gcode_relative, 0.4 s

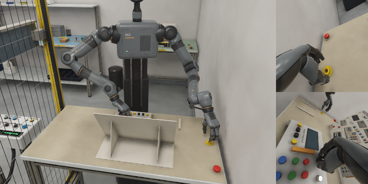R 383 -113 59, 0 0 -100, 66 75 0, 14, tips 17 31 123, 25 62 124, 6 61 124, -14 43 56. L 604 371 59, 0 0 -100, -97 -26 1, 51, tips 16 -13 124, 27 -81 125, 6 -81 125, -13 -41 67. Camera 1590 -121 863, -89 7 -45, 8 100 0

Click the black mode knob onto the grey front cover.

T1 G91 G1 X0.5 Y0.1 Z-3.5 A0.0 B0.0 C0.0 S0.5
T1 M100 (thumb) 0.5 7.1 -4.5
T1 M100 (index) 0.0 -3.9 -1.7
T1 M100 (middle) 0.0 -5.2 -3.1
T2 G91 G1 X0.0 Y-0.1 Z0.0 A0.0 B0.0 C0.0 S51.4
